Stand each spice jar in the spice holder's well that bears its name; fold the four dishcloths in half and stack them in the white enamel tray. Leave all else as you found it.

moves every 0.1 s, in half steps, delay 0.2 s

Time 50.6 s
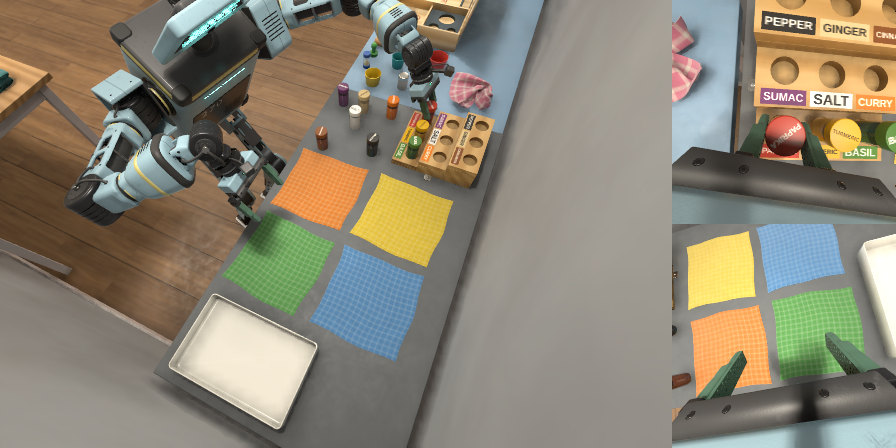C563 R447683359546587480460500408110e352659347 L571714462536591477445500417041e504654535

L500504500
L500506500
L500506500
L500506500
L500506500
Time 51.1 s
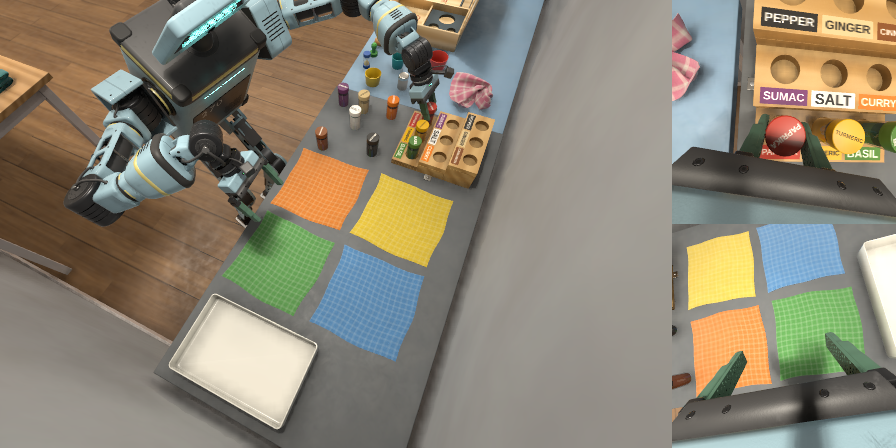C563 R447683359546587480460500408110e352659347 L571716462536591477445500417041e504655535

L500506500
L498504501
L498504501
hold
L500502500
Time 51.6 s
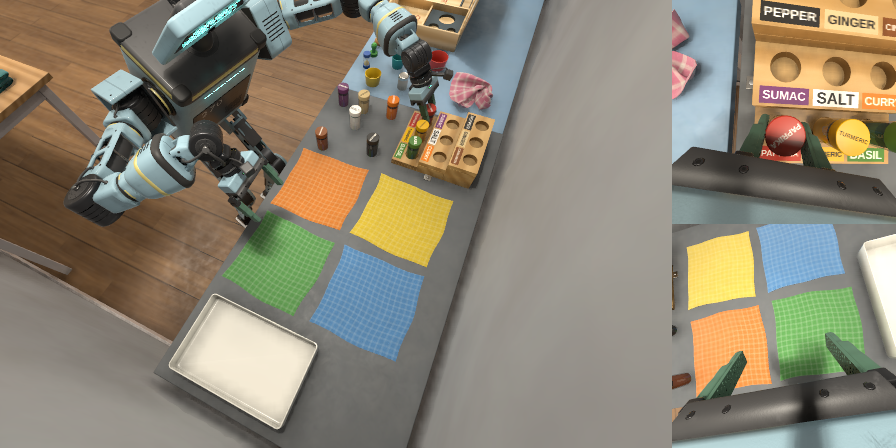C563 R447683359546587480460500408110e352659347 L571717463536590477445500417041e504655535

L500502500
L500504500
hold
hold
L500500500
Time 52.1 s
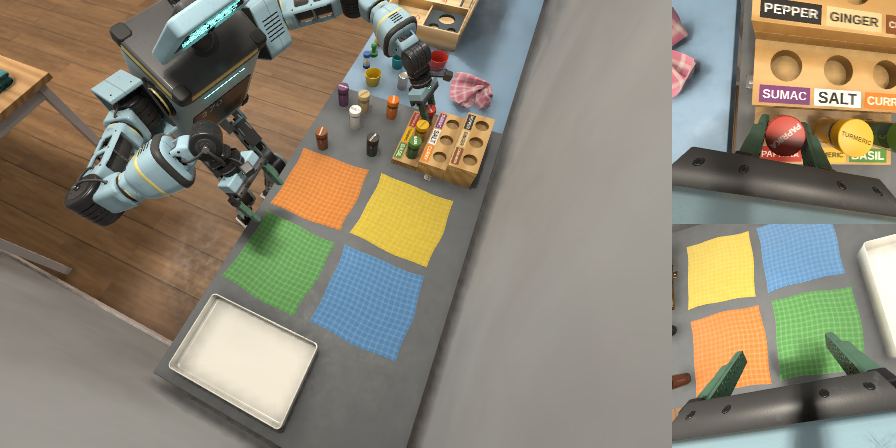C563 R447683359546587480460500408110e352659347 L571718463536591477445500417041e504656535

hold
hold
L500500500500500500515
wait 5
R504498502 L500484500
R508498504 L500464500
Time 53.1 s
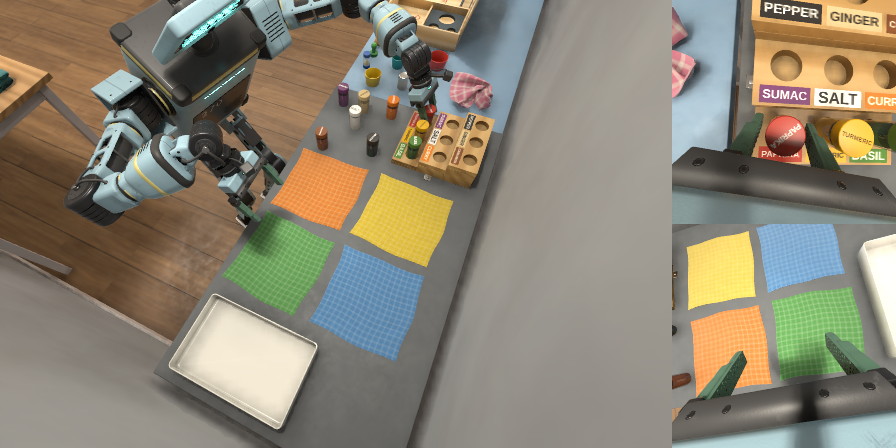C563 R447683359546587480460500408110e352659347 L571718463536590477445500417056e504656535

R512498506 L494448499
R515498507 L486442498
R516496505 L465448493
R517496507 L445460488
R517496510 L432472485500502500500e492484526
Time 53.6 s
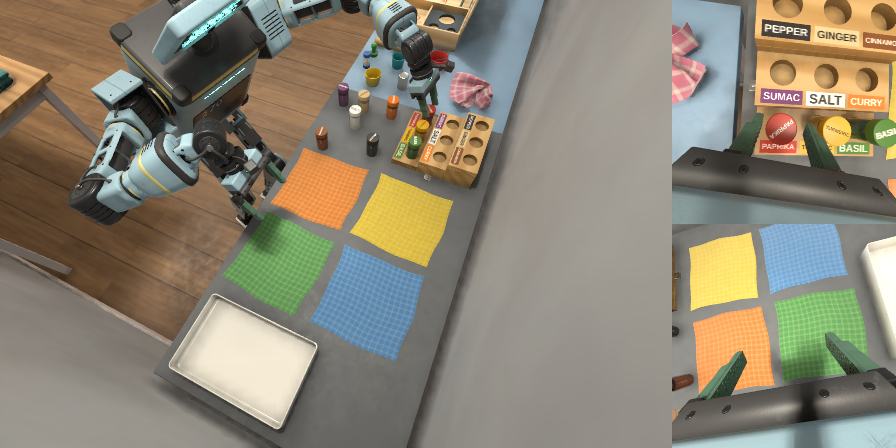C563 R450683360546587480460500408110e355659347 L569708462536590477445500417056e503651536

R516496508 L425480485498506501504
R517496507 L424492483498512501500
R519496506 L421498483500518500500
R519496509 L420502481500520500500
R519496509 L417500481500522500500
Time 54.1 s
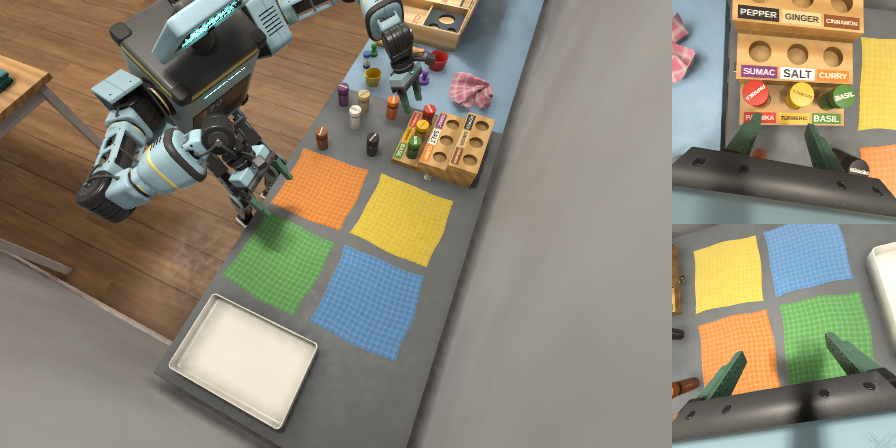C563 R455682362546587480460500408110e361657348 L549701458534590474440500420060e501646544

R517496507 L418502483498520501500
R519496509 L420502481497520500500
R519496509 L420502481497522500500e499502506
R519496509 L419500480500522500505e500500503
R517496507 L420502481500520500500
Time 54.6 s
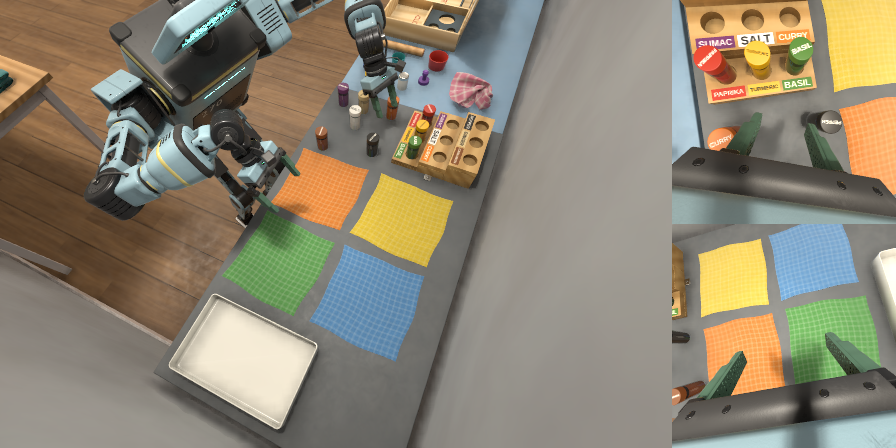C563 R459681364546587480460500408110e365657350 L530701453530590467427500432060e499645547

R517496507 L420502481500520500500
R517496507 L420500481498520501500
R517496507 L419500480497520500500
R517496507 L420500481499520498500
R517496507 L420502481500522500500e502492479
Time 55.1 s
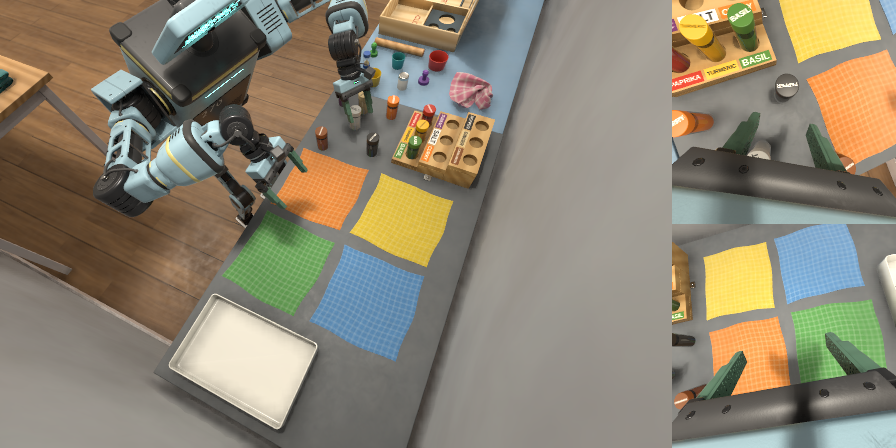C563 R464680366546587480460500408110e370656351 L507702448524589461415500447065e499643546

R519498509 L420502481498522501500e502496476
R519498509 L420504481498520501500
R517496507 L429506484499518498500
R514496505 L442508488499514498500
R511498505 L464516494500508500500
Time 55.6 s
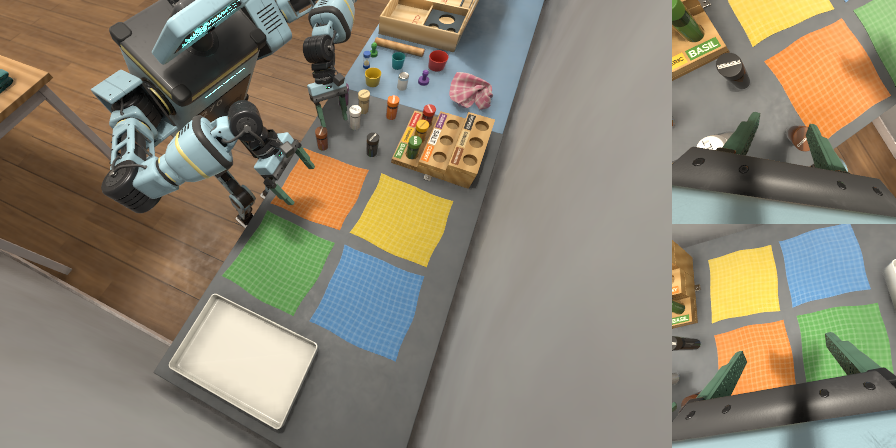C563 R469679369546587480460500408110e376655354 L484702443516588456406500466065e499639538

R508498504 L483520497498504501500
L494514499
hold
R500500500
hold
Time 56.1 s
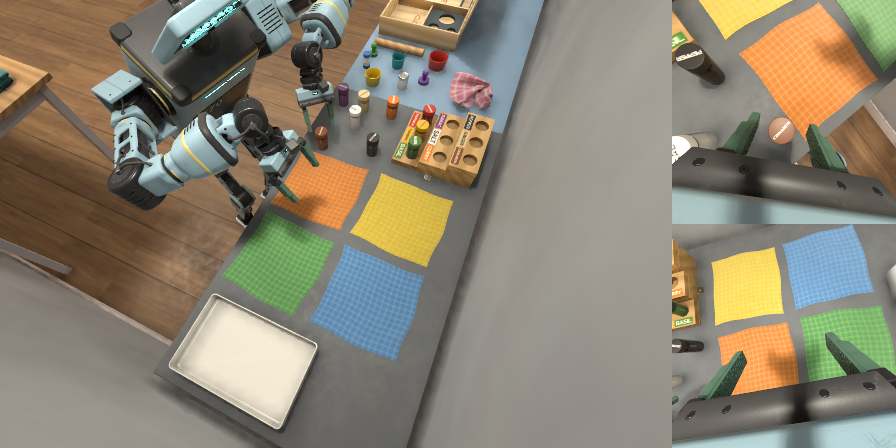C563 R472678370546587480460500408110e378654354 L477706441514588454404500471065e499639535

L501502502
L501508502
L500516500
L500524500
L500530500
L500534500e509520491
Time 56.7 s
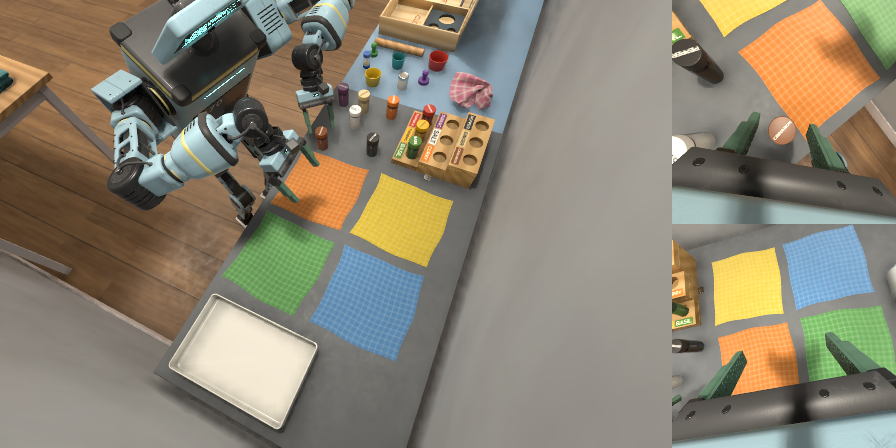C563 R472678370546587480460500408110e378654355 L477709441514588454404500471065e500641535

L500534500e509522491
L500534500e507522490
L500534500
L500526500
L500518500
